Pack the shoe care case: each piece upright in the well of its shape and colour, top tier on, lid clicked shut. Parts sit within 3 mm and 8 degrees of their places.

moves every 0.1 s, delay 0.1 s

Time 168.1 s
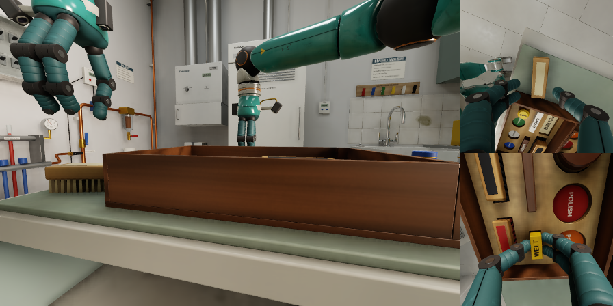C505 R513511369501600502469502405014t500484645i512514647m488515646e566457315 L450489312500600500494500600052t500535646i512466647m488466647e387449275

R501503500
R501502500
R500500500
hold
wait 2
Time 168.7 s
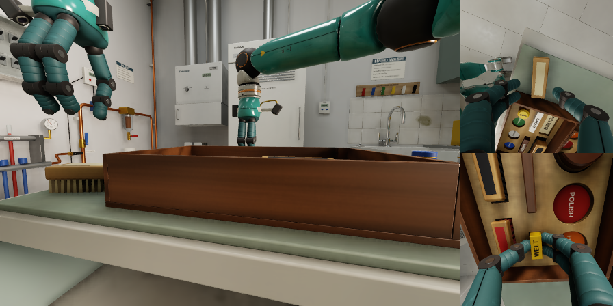C505 R513512369501600502469502405014t500484645i512514647m488515646e566457315 L450489312500600500494500600052t500535646i512466647m488466647e387449275

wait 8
Rt500504499i500496499m500497499
Rt500499500i500499500m500499500
Rt500499500i500502500m500502500
Rt500498500i500503500m500503500
Rt500498500i500504500m500504500
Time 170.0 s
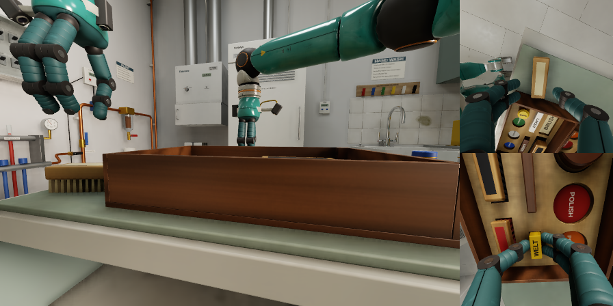C505 R513512369501600502469502405017t500482646i512515647m488516646e566457315 L450489312500600500494500600052t500535646i512466647m488466647e387449275

Rm500502500
hold
Ri500502500
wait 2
R500497500
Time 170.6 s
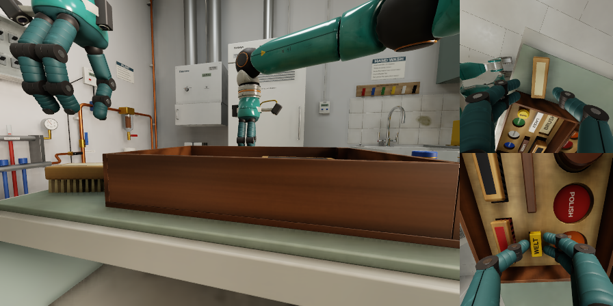C505 R513512369501600502469502405022t500480646i512519646m488519646e566457315 L450489312500600500494500600052t500535646i512466647m488466647e387449275

R500492500
R500483500m500501500
R501476500t500499500
R503470501
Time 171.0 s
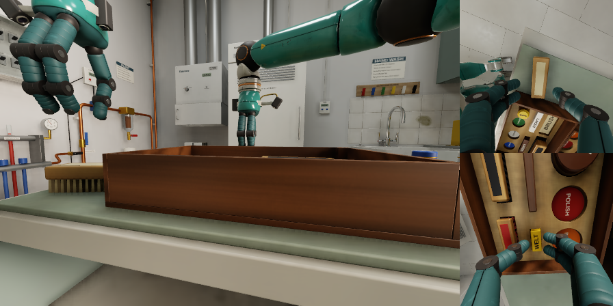C505 R513505369501600502469502405022t500480646i512519647m488519647e565454314 L450489312500600500494500600052t500535646i512466647m488466647e387449275

R508468501t500496500i500504500m500504500
R520475500499498500500t500488500i500512500m500512500
R532486500499496500500t500485500i500516500m500515500
R538494501500495500500t500488500i500512500m500512500
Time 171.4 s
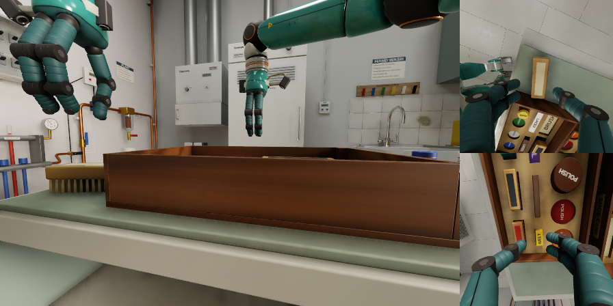C505 R522494369501600502472502404042t500470646i512529647m488529647e570449313 L450490312500600500494500600052t500535646i512466647m488466647e387449275

R541498500500496500500
R541501500499496500500
R540502500499496500500
R540501501499496500500
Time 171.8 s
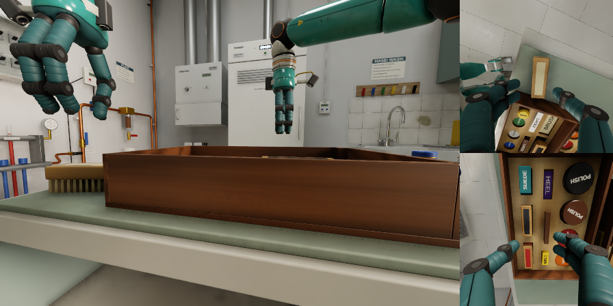C505 R540494369500600501478501402054t500464646i512535647m488535647e583450309 L450490312500600500494500600052t500535646i512466647m488466647e387449275

R541499501500496500500
R541499501500496500500
R540499501499496500500
R541500501499496500500
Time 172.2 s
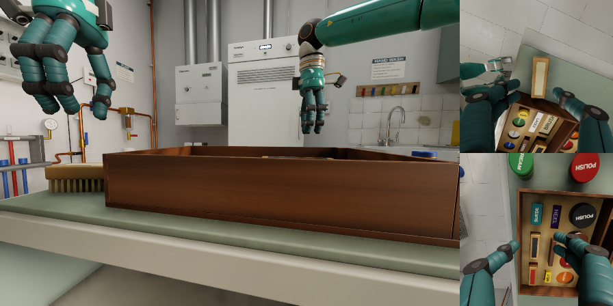C505 R558494370500600501485501401055t500464646i512535647m488535647e593451305 L450489312500600500494500600052t500535646i512466647m488466647e387449275

R540501501500496500500
R540501500500496500500
R540501500500496499500
R539503500499496499500
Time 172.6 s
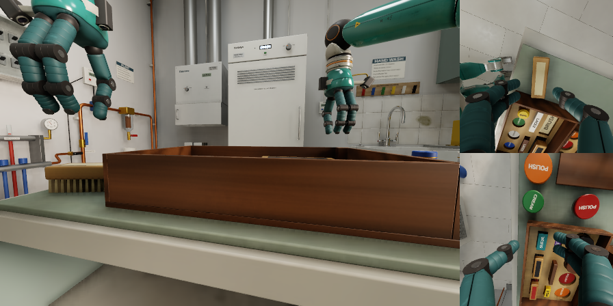C505 R576494370500600500491500400055t500464646i512535647m488535647e601452301 L450489312500600500494500600052t500535646i512466647m488466647e387449275

R536506500499496500500
R525512499e511502493
R512518499e509503493
R505516499
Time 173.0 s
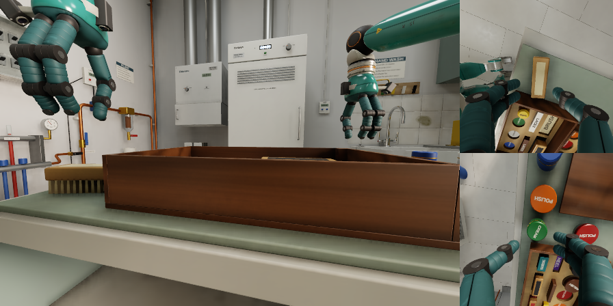C505 R584498369500600500495500400055t500464646i512535647m488535647e603451298 L447488310500600500493500600052t500535646i512466647m488466647e385447273

R501511499
R499504500
hold
R500500500
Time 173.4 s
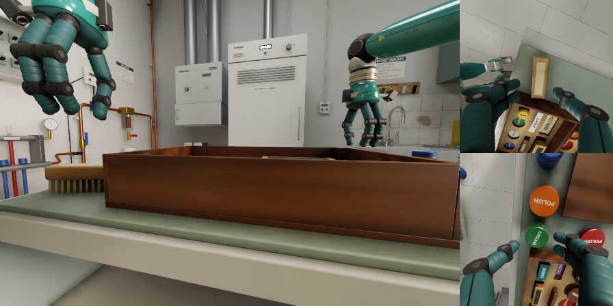C505 R587502369500600500494500400055t500464646i512535647m488535647e606454298 L450490312500600500494500600052t500535646i512466647m488466647e387449275

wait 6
L500502500t500499500i500501500m500501500
L501506501
L502512502501500500500
L503516502501501500500
L503520503502501500500
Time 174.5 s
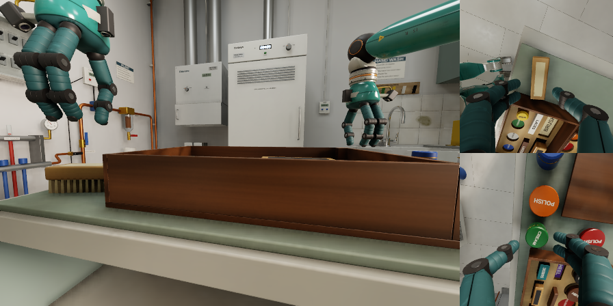C505 R587502369500600500494500400055t500464646i512535647m488535647e606454298 L451493312500600500494500600050t500534646i512467647m488467647e387451276

L504523504502501500500
L503521504502501500500
L502518503
L501513502
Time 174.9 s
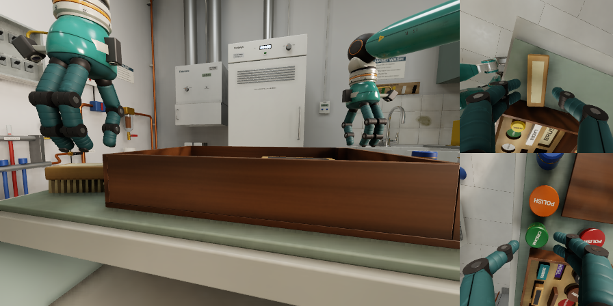C505 R587502369500600500495500400055t500464646i512535647m488535647e606454298 L452502314500600503495497600050t500534646i512467647m488467647e387456277

L501507501501500500500
L500503500
hold
hold
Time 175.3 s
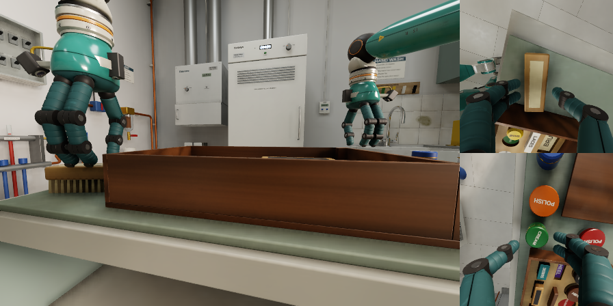C505 R587502369500600500494500400055t500464646i512535647m488535647e606454298 L452505314500600504496496600050t500534646i512467647m488467647e387456277

hold
hold
L500502500
L500504500
L500505500
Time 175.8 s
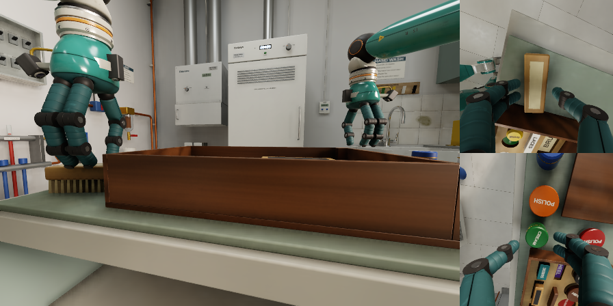C505 R587502369500600500494500400055t500464646i512535647m488535647e606454298 L452506314500600504495496600050t500534646i512467647m488467647e387457277

L501505501
L501505501
L500506500
L500506500
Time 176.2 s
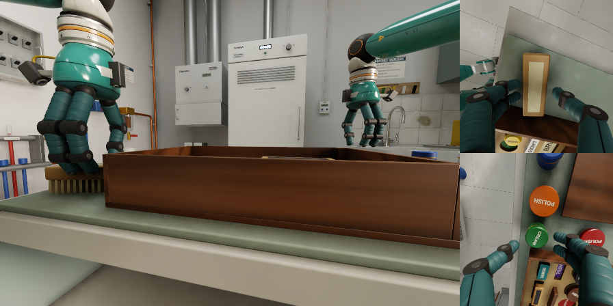C505 R587502369500600500494500400055t500464646i512535647m488535647e606454298 L452509314500600504495496600050t500534646i512467647m488467647e387458277

L500505500
L500504500
L500503500
hold
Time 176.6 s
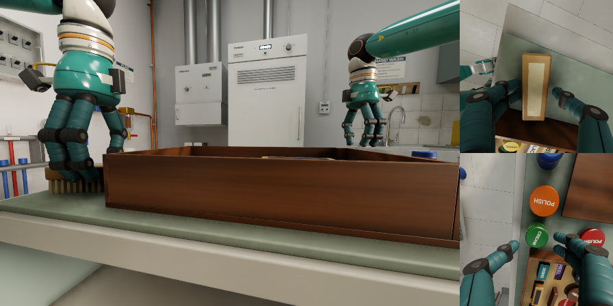C505 R587502369500600500494500400055t500464646i512535647m488535647e606454298 L452511315500600504495496600050t500534646i512467647m488467647e386459278

hold
Lt500497500i500503500m500503500
Lt500495500i500505500m500505500
Lt500495500i500505500m500506500
Lt500495500i500505500m500506500
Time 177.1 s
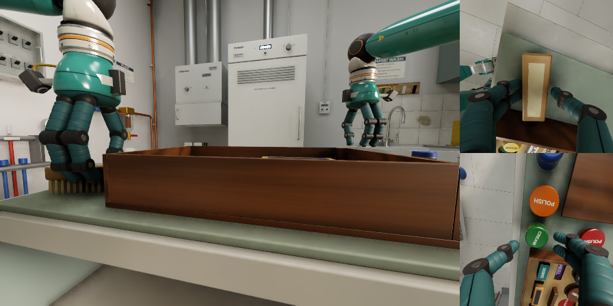C505 R587502369500600500494500400055t500464646i512535647m488535647e606454298 L452511314500600504495496600042t500530646i512471647m488471647e386459278

Lt500495500i500506500m500506500
Lt500495500i500506500m500506500
Lt500498499i500502499m500502499
Lt500493498i500505498m500506498
Lt500487496i500508497m500509497
Lt500485495i500510497m500510497
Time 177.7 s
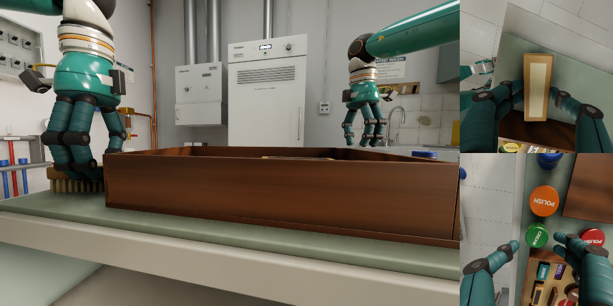C505 R587502369500600500494500400055t500464646i512535647m488535647e606454298 L452511315500600504495496600036t500527646i512474646m488475647e386459278

Lm500511497
Lt500486496
Lt500487496
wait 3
L500496500
L499491500
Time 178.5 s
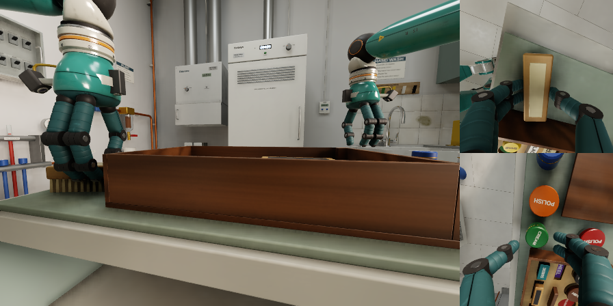C505 R587502369500600500494500400055t500464646i512535647m488535647e606454298 L452511314500600504495496600035t500526645i512474646m488475647e386459278

L499484500
L500476500
L503469500
L508467501500501500500
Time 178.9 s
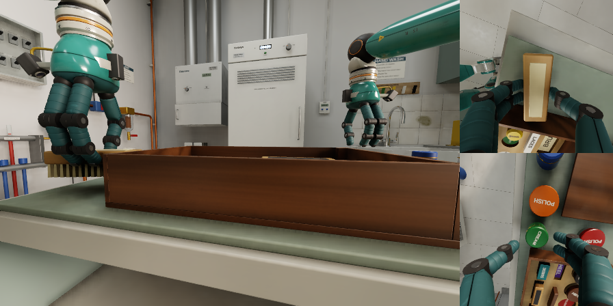C505 R587502369500600500494500400055t500464646i512535647m488535647e606454298 L452502314500600504495496600035t500526645i512474646m488475647e387455277

L521474506501504500500e519485512
L533485510502507500500
L538493512503509500500
L540498512504509500500
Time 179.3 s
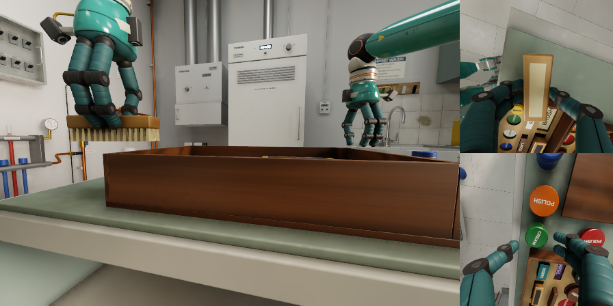C505 R587502369500600500494500400055t500464646i512535647m488535647e607454298 L463492318501600506503494600035t500526645i512474646m488475647e398450285

L540499513504508500500
L540499515503508499500
L540500515503508499500
L540502513504508499500
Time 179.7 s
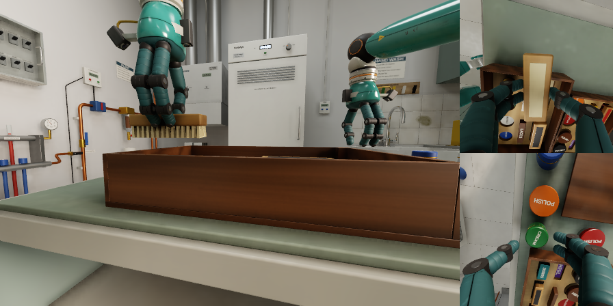C505 R587502369500600500494500400055t500464646i512535647m488535647e606454298 L481492324502599510516489598035t500526645i512474646m488475647e413450293

L535510510504507499500
L527519508503506500500
L516524505501504500500
L506523502
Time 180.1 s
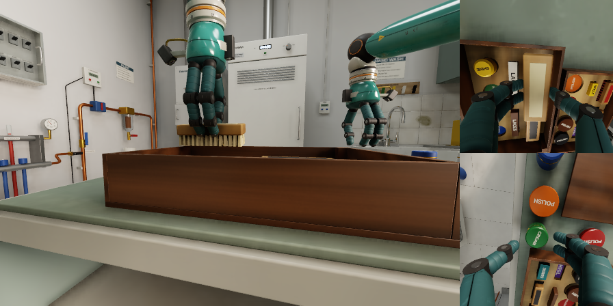C505 R587502369500600500494500400055t500464646i512535647m488535647e606454298 L495498328503599514526485596035t500526645i512474646m488475647e423453297

L501518500
L500512499
L500505499
hold
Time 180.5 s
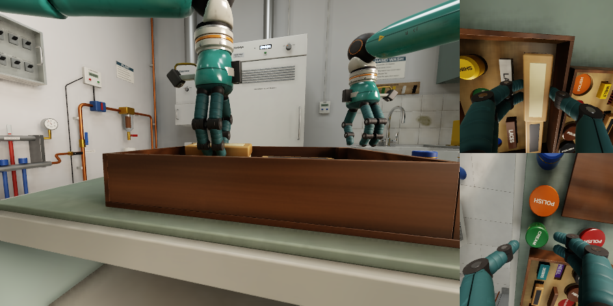C505 R587502369500600500495500400055t500464646i512535647m488535647e606454298 L496505328504599514526485595035t500526645i512474646m488475647e423457297

hold
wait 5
L500501500
L501503500
L501504500500499500500
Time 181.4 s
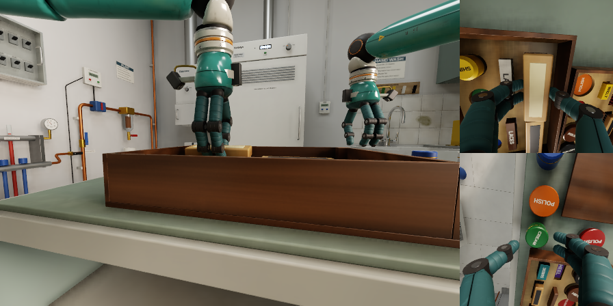C505 R587502369500600500494500400055t500464646i512535647m488535647e606454298 L496505328504599514526485595035t500526645i512474646m488475647e423457297

L501503500
L500503500
L500503500
L500502500
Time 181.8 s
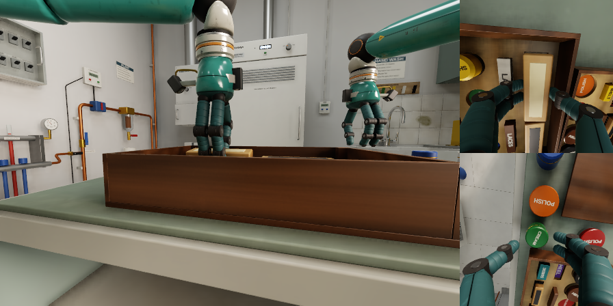C505 R587502369500600500494500400055t500464646i512535647m488535647e606454298 L496507328504599514525485596035t500526645i512474646m488475647e423458297

L500502500
L500503500
L500503500
L500503500
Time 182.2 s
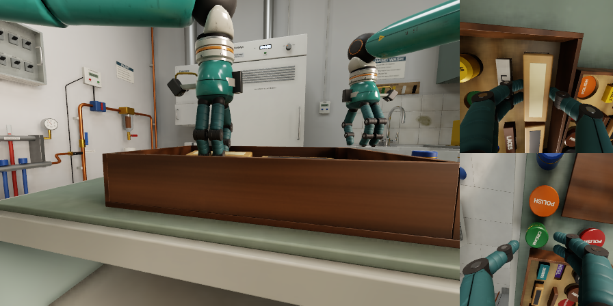C505 R587502369500600500494500400055t500464646i512535647m488535647e606454298 L496508328504599514525485596035t500526645i512474646m488475647e423458297

L500503500
L500502500
hold
L500500500
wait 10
Lt500491498i500507499m500508498
L499500500t500497500i500502500m500502500
Lt500501500i500499500m500499500
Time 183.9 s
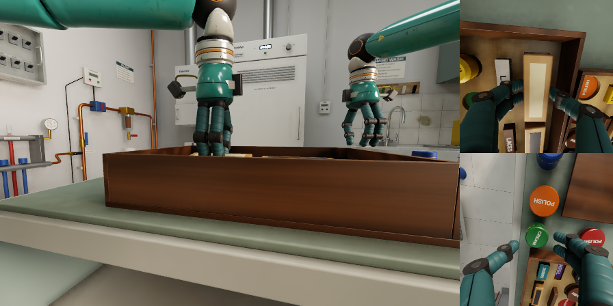C505 R587502369500600500494500400055t500464646i512535647m488535647e606454298 L496509328504599514525485596036t500527645i512474646m488475647e422459297

Lt500502500i500498500m500498500
Lt500503500i500496500m500496500
L500500500
Li500498500
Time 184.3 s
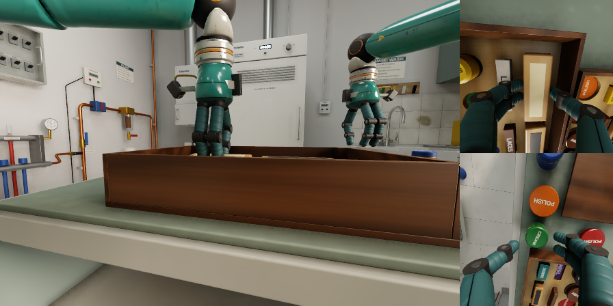C505 R587502369500600500494500400055t500464646i512535647m488535647e606454298 L496509328504599514525485596042t500529646i512471647m488471647e422459297

Lt500502500
hold
L500496500t500503499
L500492500
L499485500
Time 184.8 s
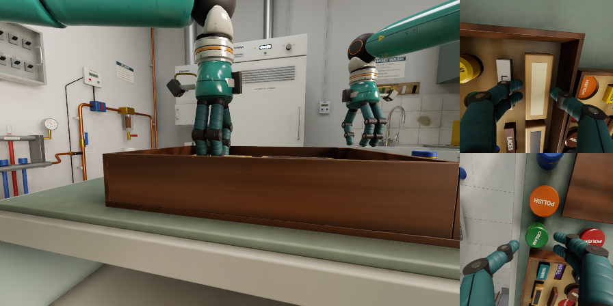C505 R587502369500600500494500400055t500464646i512535647m488535647e606454298 L496508328504599515525485596044t500531645i512470647m488470647e422458297

L499479499t500500501
L499472499t500499501
L496467500t500503501i500496500m500496500
L485471500499499500500t500503500
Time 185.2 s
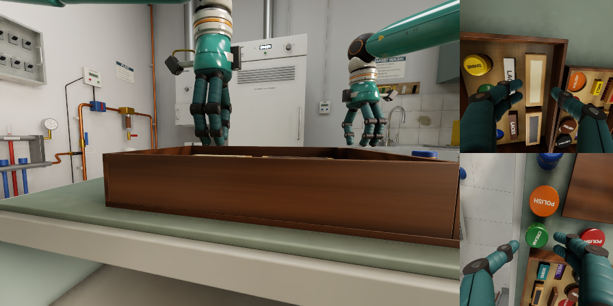C505 R587502369500600500494500400055t500464646i512535647m488535647e606454298 L495495328504599514525485596046t500532646i512469647m488469647e423452296

L474479498498498500500
L465489498498497500500
L462496498498496500500
L461499498497496501500
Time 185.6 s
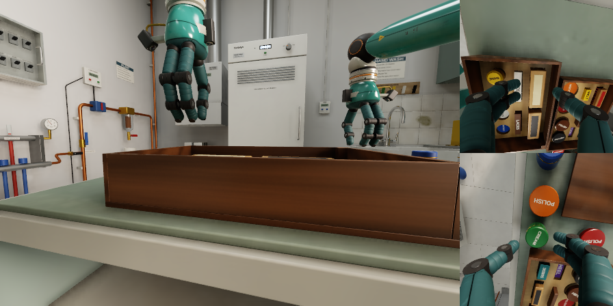C505 R587502369500600500494500400055t500464646i512535647m488535647e606454298 L483489327504599512522487597051t500535646i512467647m488467647e415450293

L461498498497496501500
L462498497497497501500
L462499496497497501500
L462499497497496501500
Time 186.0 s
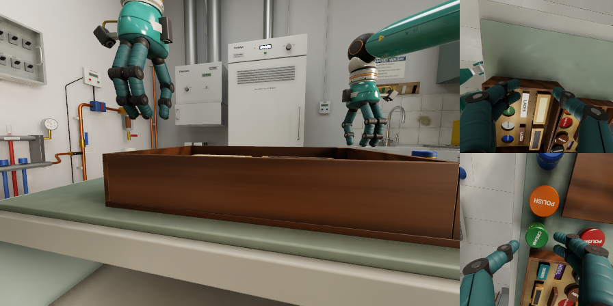C505 R587502369500600500494500400055t500464646i512535647m488535647e606454298 L463488326502600508516492598051t500535646i512467647m488467647e400451286

L462499497497496500500
L461499497497496500500
L461499497497497501500
L462499497497497501500e481498482
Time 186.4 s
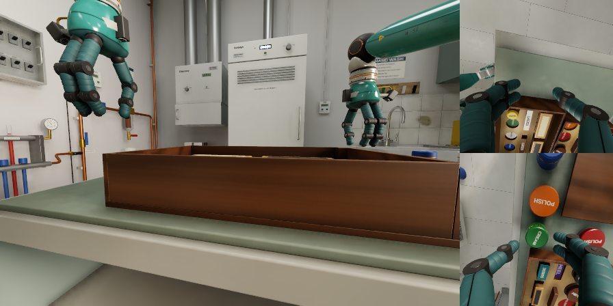C505 R587502369500600500494500400055t500464646i512535647m488535647e606454298 L446488324501600504510496599051t500535646i512467647m488467647e389452278

L465499497498497501500
L470499498498497501500
L476499498498498501500
L483499499499498500500
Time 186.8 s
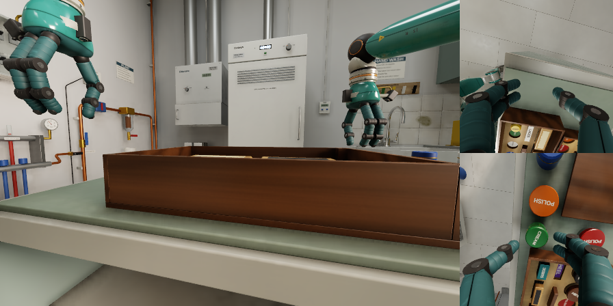C505 R587502369500600500494500400055t500464646i512535647m488535647e607454298 L433488323500600500506500600051t500535646i512467647m488467647e383452272

L489499499
hold
L499500500
hold
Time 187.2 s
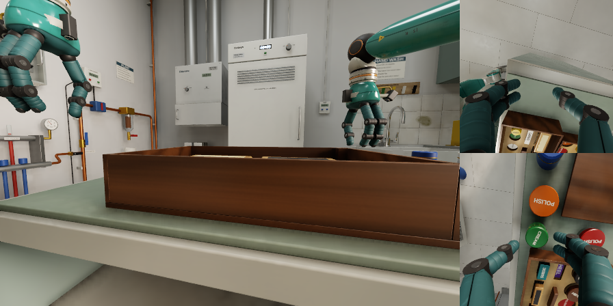C505 R587502369500600500494500400055t500464646i512535647m488535647e606454298 L430488323500600500505500600051t500535646i512467647m488467647e381452270

hold
R500501500
R500502500
R500504499
R501505499
R501505499
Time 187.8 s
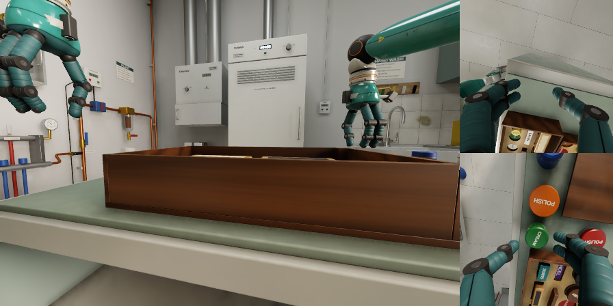C505 R587503369500600500495500400055t500464646i512535647m488535647e607455298 L430488323500600500505500600051t500535646i512467647m488467647e381452270

R500505500
R500506500
R500506500
R501505499
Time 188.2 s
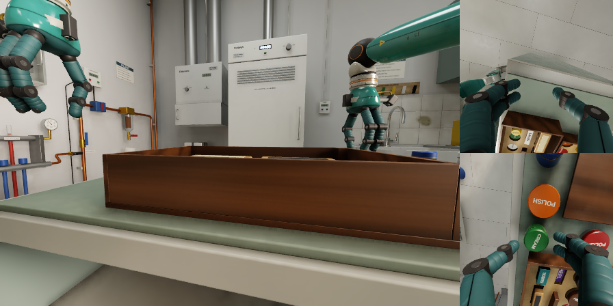C505 R587506369500600500495500400055t500464646i512535647m488535647e607455297 L430488323500600500505500600051t500535646i512467647m488467647e381452270

R501505499
R500505500
R500505500
R500504500
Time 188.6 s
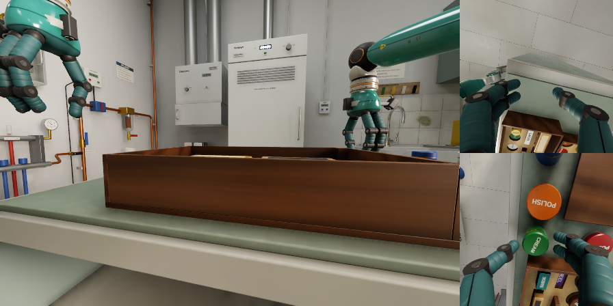C505 R588508369500600500495500400055t500464646i512535647m488535647e608456297 L430488323500600500505500600051t500535646i512467647m488467647e381452270

hold
hold
R500501500
R500502500t500504500i500496500m500496500
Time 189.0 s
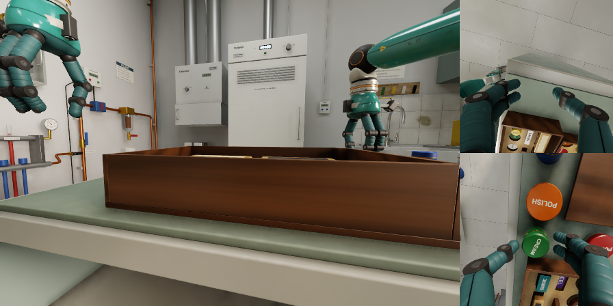C505 R588509368500600500495500400055t500464646i512535647m488535647e608456297 L430488323500600500505500600051t500535646i512467647m488467647e381452270

Rt500505500i500495500m500495500
Rt500505500i500495500m500495500
Rt500505500i500495500m500495500
Rt500505500i500495500m500495500
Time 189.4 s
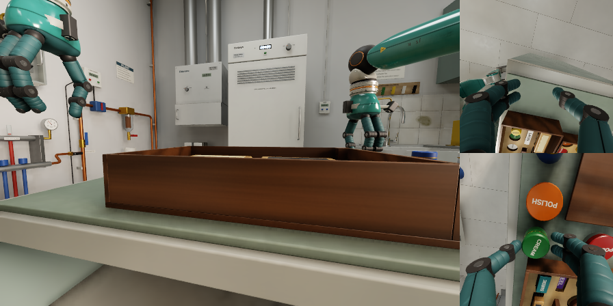C505 R588509368500600500495500400044t500469646i512530647m488530647e608457297 L430488323500600500505500600051t500535646i512467647m488467647e381452270

Rt500501500i500495500m500495500
Ri500495500m500495500
Ri500495500m500499500
Rt500501500i500499500
Rt500506498i500498499m500497499
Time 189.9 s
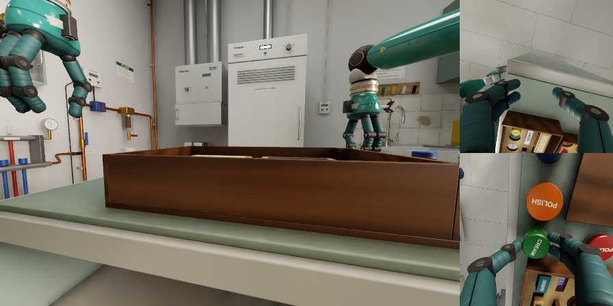C505 R588509368500600500494500400040t500469646i512525647m488526647e608457297 L430488323500600500505500600051t500535646i512467647m488467647e381452270

Rt500511497i500495498m500493498
Rt500511497i500493498m500492498
hold
Ri500493498m500492498
Rt500510498
hold
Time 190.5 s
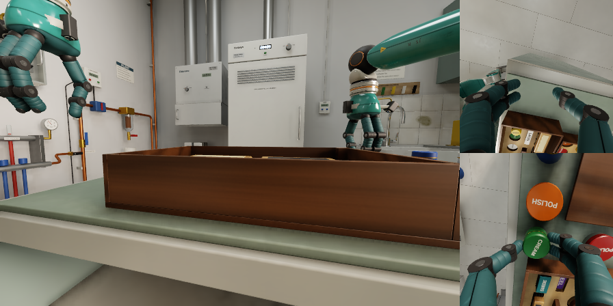C505 R588509368500600500494500400037t500472645i512525646m488526646e608457297 L430488323500600500505500600051t500535646i512467647m488467647e381452270

Ri500492498
Rm500491498
R499496500t500511497
R499491500
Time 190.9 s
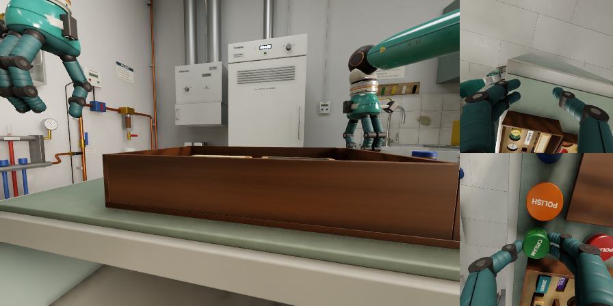C505 R588509368500600499495499400036t500472645i512525646m488525646e608456297 L430488323500600500505500600051t500535646i512467647m488467647e381452270

R500484500
R500478499
R498470497
R494466495500498500500
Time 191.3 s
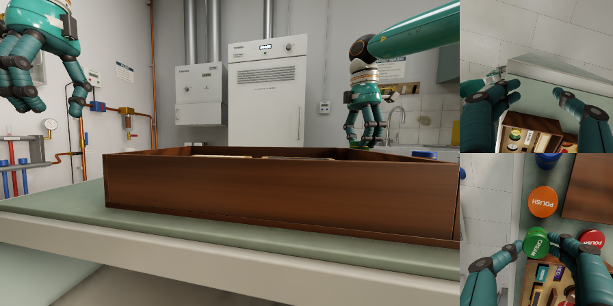C505 R587499368500600500495500400036t500472645i512525646m488525646e607453297 L430488323500600500505500600051t500535646i512467647m488467647e381452270

R486472490500493500500
R477482484500488500500
R471491479500486500500
R468497477500485500500
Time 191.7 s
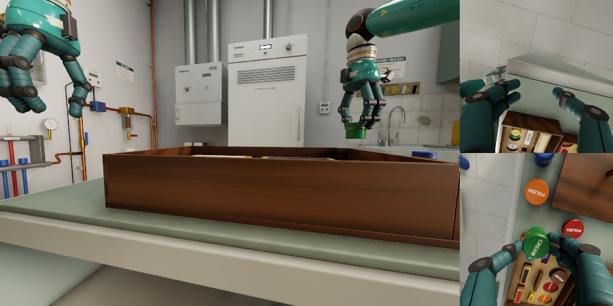C505 R580491363500600500507500400036t500472645i512525646m488525646e607450296 L430488323500600500505500600051t500535646i512467647m488467647e381452270

R468499476500484500500
R468500476499484500500
R468501476499484500500e499496499
R467501476499484500500
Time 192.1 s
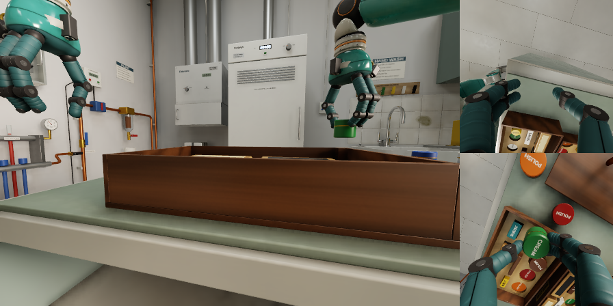C505 R564491351501600500534500406036t500472645i512525646m488525646e609449294 L430488323500600500505500600051t500535646i512467647m488467647e381452270

R468500476499484501500
R468500476500484501500
R468501476500484500500
R468500476499484500500
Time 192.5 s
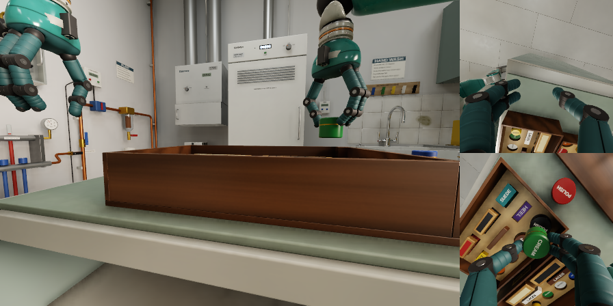C505 R549491340501600500556500417036t500472645i512525646m488525646e607448295 L430487323500600500505500600051t500535646i512467647m488467647e381452270

R468500475499485500500
R468500475500485501500
R468499476500484501500e487495508
R468499476499484500500e484494509
